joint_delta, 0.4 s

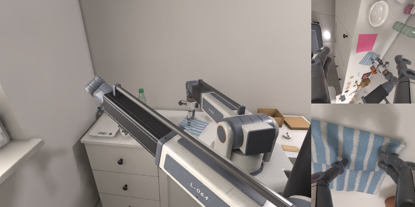R joints 71 85 122 1 -86 29, 226 -678 818, 1 1 -100, -17 -98 -2, 60, tips 0 -39 145, 12 38 146, -12 38 146. L joints -35 102 232 33 -92 139, 521 -326 1039, -21 -52 -83, 23 -85 47, 126, tips 0 75 145, 12 -74 147, -12 -74 147. Torso joints 601. Camera 242 363 1478, 18 -87 -46, -98 -18 -5

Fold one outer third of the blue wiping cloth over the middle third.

R498498497502498502516t500493500i500512500m500511500
